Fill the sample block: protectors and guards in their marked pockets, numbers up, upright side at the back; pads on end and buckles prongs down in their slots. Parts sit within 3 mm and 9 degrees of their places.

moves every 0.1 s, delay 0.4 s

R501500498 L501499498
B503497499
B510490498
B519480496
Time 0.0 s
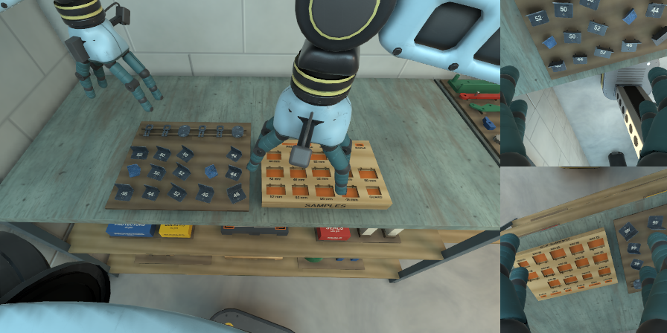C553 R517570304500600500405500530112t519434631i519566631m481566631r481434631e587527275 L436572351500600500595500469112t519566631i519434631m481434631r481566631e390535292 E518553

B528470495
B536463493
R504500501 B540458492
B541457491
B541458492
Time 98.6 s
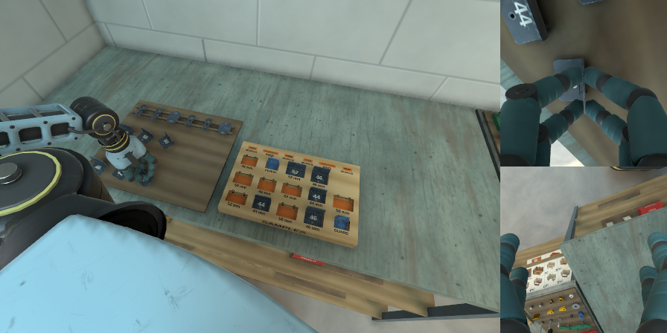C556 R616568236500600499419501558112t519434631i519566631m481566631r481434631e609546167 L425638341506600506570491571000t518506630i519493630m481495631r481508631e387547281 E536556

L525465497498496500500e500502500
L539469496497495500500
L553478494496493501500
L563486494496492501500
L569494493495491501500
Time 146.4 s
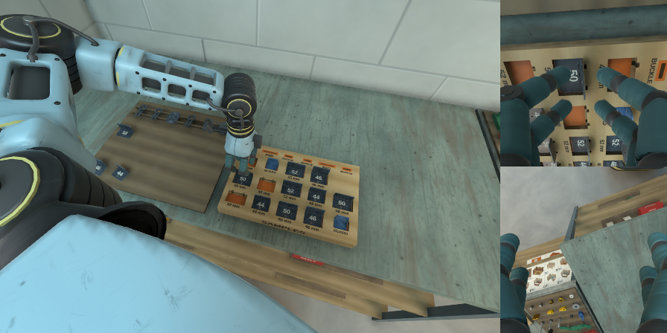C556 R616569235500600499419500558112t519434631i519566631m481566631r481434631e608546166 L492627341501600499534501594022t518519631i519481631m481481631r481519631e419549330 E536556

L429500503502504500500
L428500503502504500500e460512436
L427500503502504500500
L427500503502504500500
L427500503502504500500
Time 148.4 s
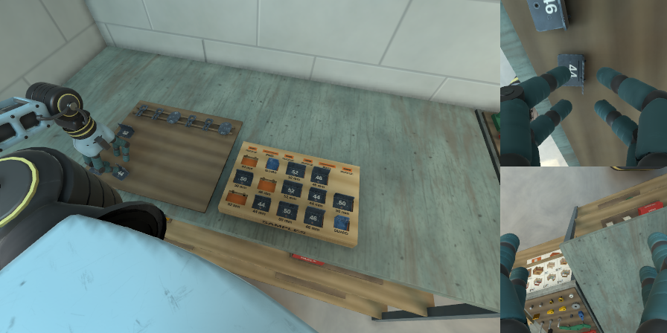C556 R616569236500600499419501558112t519434631i519566631m481566631r481434631e609546167 L406634346504600506550492586022t518519631i519481631m481481631r481519631e386556272 E536556

L500507500t500496501i500506500m500505500r500495500
L501515500501501500500
L501519501t500496500i500506500m500505500
L501518500t500494500i500506500m500505500r500495500
Lt500494500i500506500m500505500r500495500e501506503
Li500506500m500505500r500495500
L500502499t500494500i500506500m500505500r500495500
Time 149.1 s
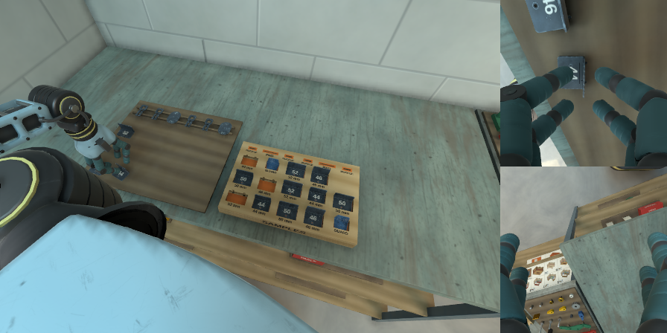C556 R616569236500600499419501558112t519434631i519566631m481566631r481434631e609546167 L406637346504600507551492586014t518516631i519486631m481485631r481515631e386557273 E536556

Lt500494500i500505500m500505500r500495500
Lm500505500r500495500
Lt500498499i500503499m500501500r500499500
Lt500494496i500511495m500508496r500492496
L500500500t500489494i500518490m500515492r500486492
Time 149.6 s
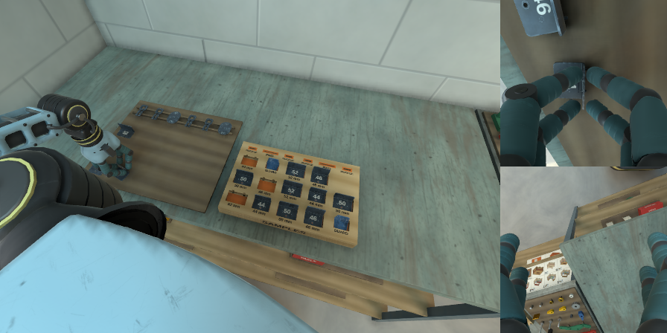C556 R616569236500600499419501558112t519434631i519566631m481566631r481434631e609546167 L406640346504600507551492586000t518509632i519493632m481491631r481509631e387558273 E536556

L500497500t500486493i500521488m500519490r500482490
L500494500m500517491
L500488499
L501481499
L505472500500499500500t500488494r500484491
L512465501499499500500
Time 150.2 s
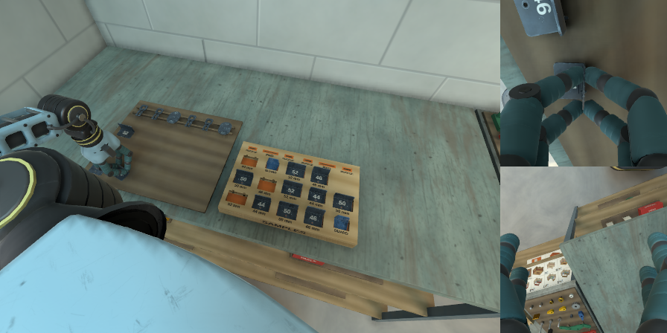C556 R616569236500600499419501558112t519434631i519566631m481566631r481434631e609546167 L406640347504600507551492586000t518506631i519494631m481494631r481506630e387558273 E536556

L526465502498498500500e500496507
L540469503497497500500e500497515
L554478505496496500500e502500529
L564487505495495500500e505500542
L570494506494494500500e508499551
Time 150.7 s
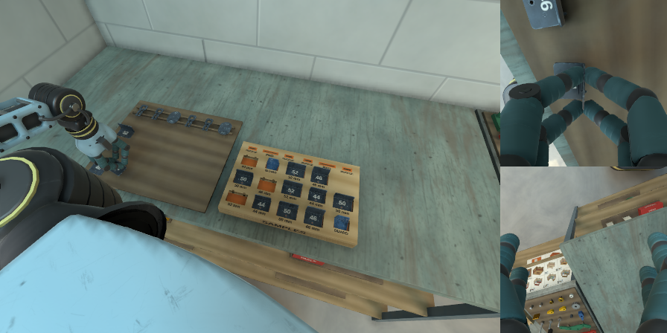C556 R616569236500600499419501558112t519434631i519566631m481566631r481434631e609546167 L409630347504600507550492586000t518506631i519494631m481493631r481506630e386555272 E536556

L572498506494494500500e512498556
L572499506495494500500
L572499505495494500500
L572499505495494500500
L573500505495494500500
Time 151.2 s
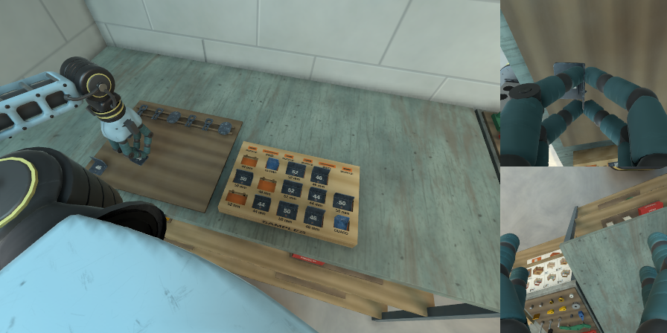C556 R616569236500600499419501558112t519434631i519566631m481566631r481434631e609546167 L434623349503600500544498590000t518506631i519494631m481493631r481506630e388555288 E536556

L573500505495494499500
L573500505494494499500
L573499505495494499500
L572500505495495499500
L568504505495495499500
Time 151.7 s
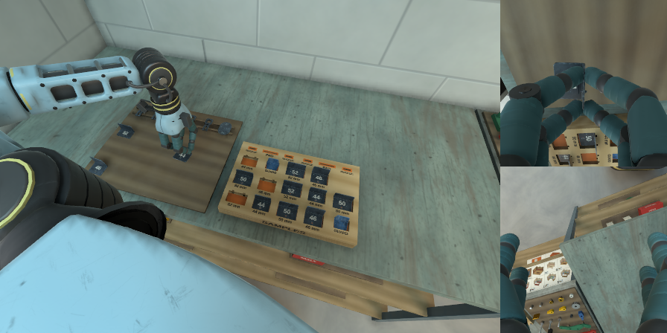C556 R616569236500600499419501558112t519434631i519566631m481566631r481434631e609546167 L463623352503600494536505593000t518506631i519494631m481493631r481506630e400551313 E536556

L562510505496495499500e556496533
L548518504497496499500
L533523502498497499500
L517523501
L507519500
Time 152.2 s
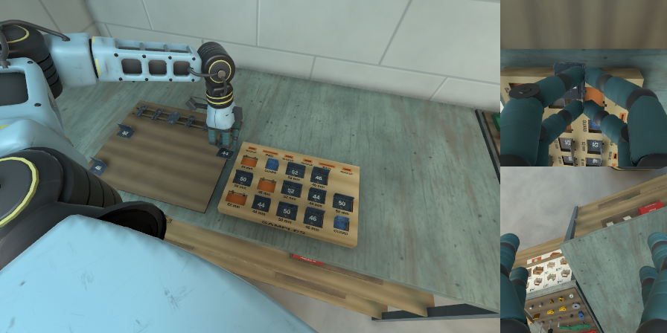C556 R616569235500600499419501558112t519434631i519566631m481566631r481434631e609546166 L491625354503599486529512595000t518506631i519494631m481493631r481506630e422549332 E536556

L501512500
hold
hold
hold
hold
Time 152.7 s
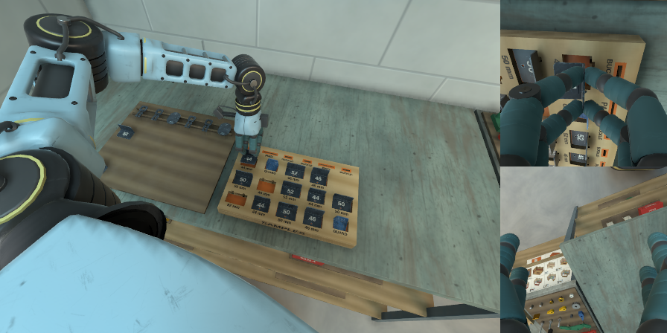C556 R616570235500600499419501558112t519434631i519566631m481566631r481434631e608546166 L500633354504599484527514595000t518506631i519494631m481493631r481506630e432551336 E536556

L500501500499500500500
L500503500498499501500
L500504500
L500505500498499501500
L499504500
L498503500
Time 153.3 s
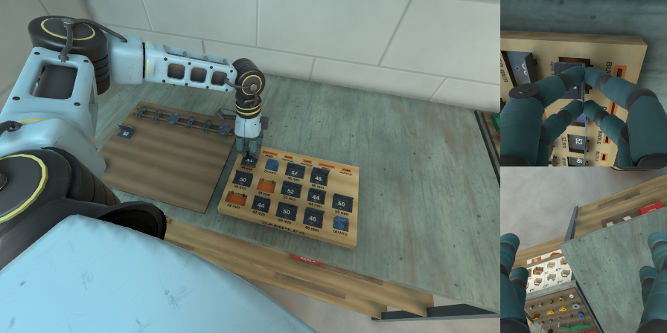C556 R616570235500600499419500558112t519434631i519566631m481566631r481434631e608546166 L500634355504599484527514595000t518506631i519494631m481493631r481506630e432551336 E536556

L497502500500501500500
L497501501500501501500
L499501502500501503500
L501501502500501504500
L502502502501501505500
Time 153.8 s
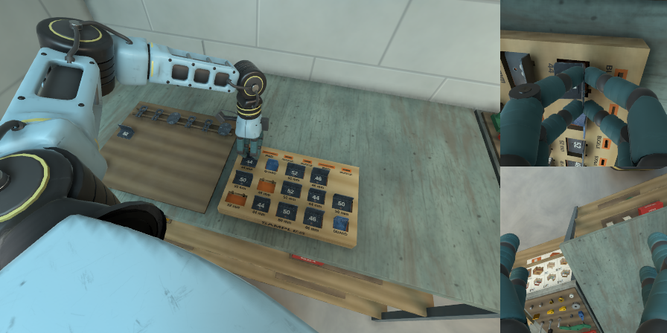C556 R616570235500600499419500558112t519434631i519566631m481566631r481434631e608546166 L500636355503598482526517595000t518506631i519494631m481493631r481506630e433552336 E536556

L502502502503501504500
L501502499510500502500
L499502496516499499500
L499501496514499497500
L499501497509500498500
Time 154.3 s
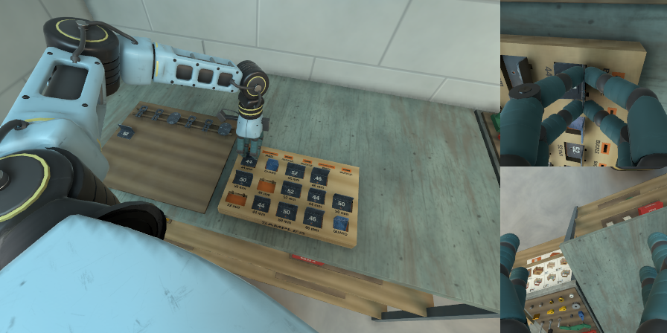C556 R616570235500600499419500558112t519434631i519566631m481566631r481434631e608546166 L500637356498598482527518595000t518506631i519494631m481494631r481506630e436552337 E536556

hold
hold
hold
hold
Lt500491496i500516492m500513493r500488494
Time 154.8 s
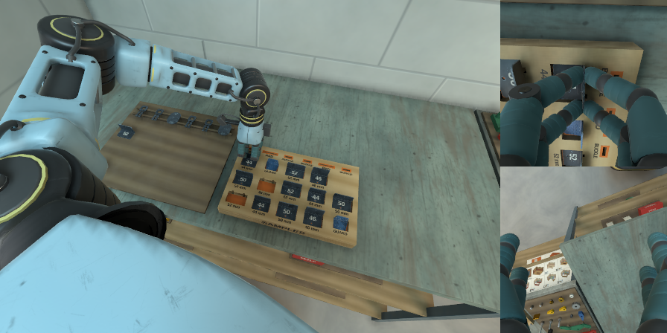C556 R616570235500600499419500558112t519434631i519566631m481566631r481434631e609546166 L500637355499600497526503597000t518506631i519494631m481494631r481506630e433551337 E536556

Lt500497499i500505498m500505498r500496498
L500499500t500501500i500499500m500499500r500501500
Lt500503500i500497500m500497500r500503500
Lt500505500i500495500m500495500r500505500
L499499499t500513500i500486499m500487500r500513500
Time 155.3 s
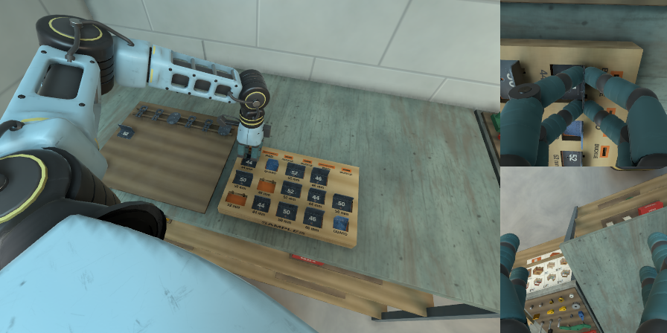C556 R616570235500600499419500558112t519434631i519566631m481566631r481434631e608546166 L500637355499600498526503596000t518507631i519494631m481493631r481506630e433551337 E536556

Lt500511500i500488499m500489500r500510500
Lt500507500i500492499m500493500
Li500497500r500503500
hold
hold
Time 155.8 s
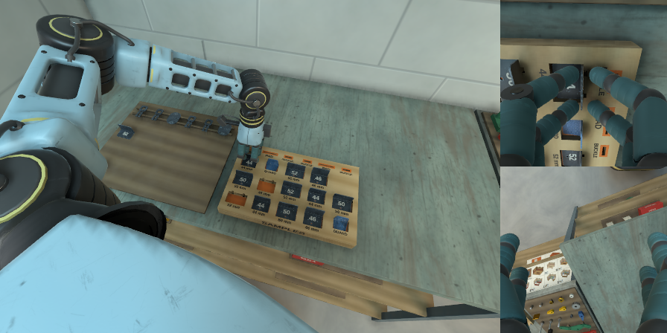C556 R616570235500600499419500558112t519434631i519566631m481566631r481434631e608546166 L500637355499600498526503596021t518519631i519482631m481482631r481518631e433551337 E536556

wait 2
L499498500
L499496500
L500493499
L500489499
L498484500
L495479501
L486477503
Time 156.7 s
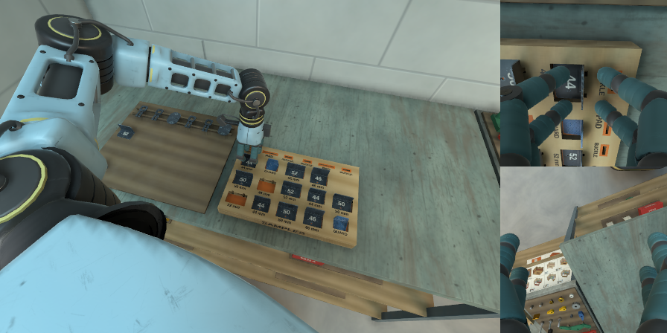C556 R616570235500600499419500558112t519434631i519566631m481566631r481434631e608546166 L500636355499600498526503596024t518520631i519480631m481481631r481519631e433551336 E536556

L475478506501500499500
L462483510
L450488514501501499500
L441493517501501500500
L436497518502501500500
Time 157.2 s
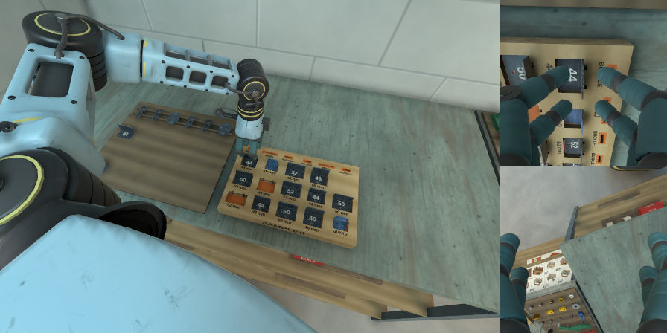C556 R616570235500600499419500558112t519434631i519566631m481566631r481434631e608546166 L497629356499600498526502596024t518520631i519480631m481481631r481519631e428549335 E536556

L434499518502501500500
L434500518502501500500
L434500518502501500500
L434500518502501500500e473508470
L434500519e476509471
